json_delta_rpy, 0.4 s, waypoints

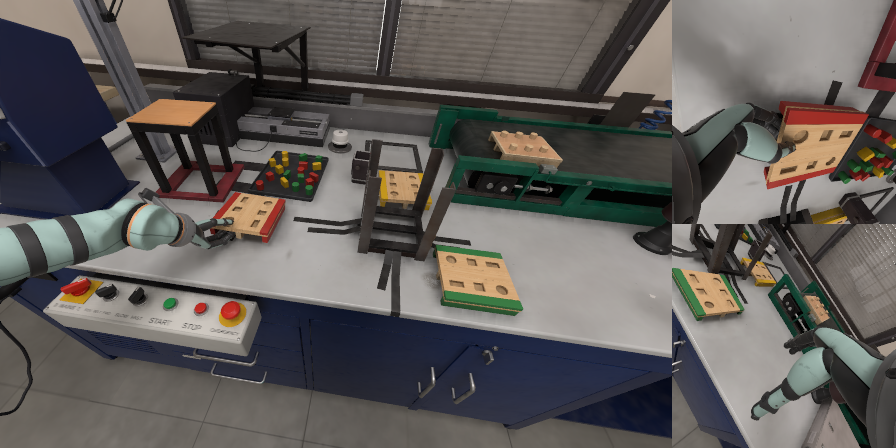R 282 -636 218, 0 0 -100, 100 0 0, 81, tips 13 -10 103, 18 89 104, 3 90 105. L 684 123 52, 65 -74 -16, 7 -15 99, 6, tips 14 -39 103, 20 -58 104, 6 -57 105. Base. Head -12 32. Camera 193 -20 495, 70 -17 -69, -20 -98 4

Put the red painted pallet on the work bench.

{"right": {"position": {"x": -0.3, "y": 0.2, "z": 0.1}, "thumb": {"thumb_x": 0.0, "thumb_y": 0.1, "thumb_z": 0.0}}, "left": {"position": {"x": -0.1, "y": -0.5, "z": -1.2}, "rotation": {"roll": 0.5, "pitch": 0.4, "yaw": 0.2}, "grip": 0.00, "thumb": {"thumb_x": 3.0, "thumb_y": -24.2, "thumb_z": -15.1}, "index": {"index_x": -1.5, "index_y": 12.4, "index_z": -3.8}, "middle": {"middle_x": -1.0, "middle_y": 13.9, "middle_z": -5.9}}, "base": {"forward": 0.0, "left": -0.2, "turn_left": 0.0}}
